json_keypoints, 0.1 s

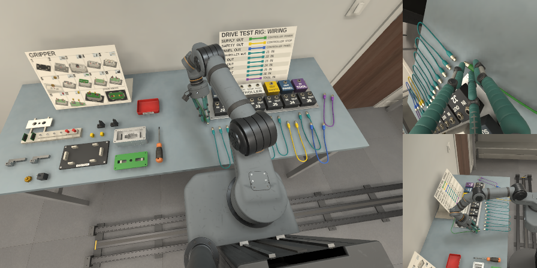R 521 60 21, -51 -16 -84, 12 96 -26, 25. Base. Head -8 62. Camera 4 160 834, 46 -7 -88, -14 -99 0
{"arm": {"points": [582.6, 80.0, 122.5, 518.6, 39.0, 26.9, 524.0, 81.8, 15.4]}, "base": [0.0, 0.0, 0.000], "head": [-0.141, 1.082]}

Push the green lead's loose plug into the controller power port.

{"arm": {"points": [581.7, 76.6, 125.7, 517.0, 34.2, 30.6, 523.9, 81.8, 17.8]}, "head": [-0.143, 1.082]}
